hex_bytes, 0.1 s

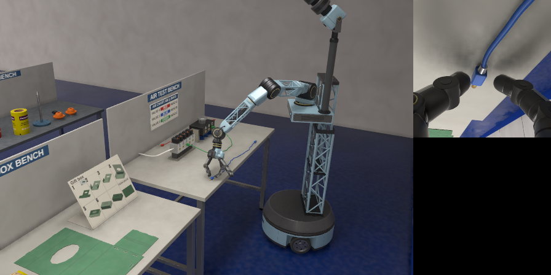R 67 1214 2361, -12 88 -46, 97 0 -25, 27, tips 0 -26 176, 30 124 157, 0 24 178, -30 123 159. Base. Camera 1247, 1 37 93, 100 -2 0

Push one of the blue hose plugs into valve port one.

80F80281B800800800D1C800800800800800800800800800800800800800800800
